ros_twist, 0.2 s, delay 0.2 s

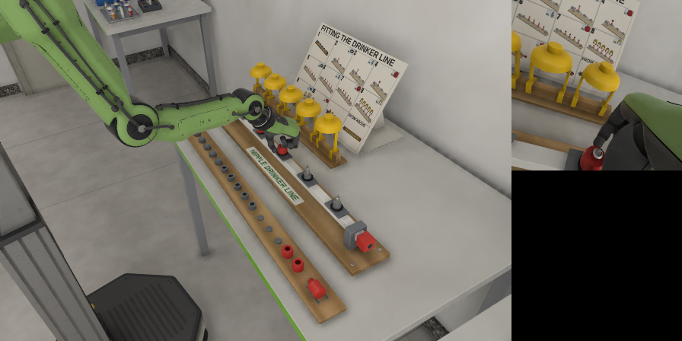R 564 -222 98, 7 17 -98, 91 -41 0, 19, tips 15 23 124, 15 71 126, 7 43 74, -10 40 66. Base. Camera -48 -939 786, 45 63 -63, 78 -62 -7

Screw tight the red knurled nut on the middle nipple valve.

twist: {linear: {x: 0.002, y: 0.002, z: -0.001}, angular: {x: -0.38, y: 0.10, z: 0.52}}
gripper: {position: 0.019}
thumb: {thumb_x: 0.000, thumb_y: 0.000, thumb_z: 0.000}
index: {index_x: 0.000, index_y: 0.000, index_z: 0.000}
middle: {middle_x: 0.000, middle_y: 0.000, middle_z: 0.000}
ring: {ring_x: 0.000, ring_y: 0.000, ring_z: 0.000}
cmd_vel: {linear: {x: 0.000, y: 0.000}, angular: {z: 0.00}}
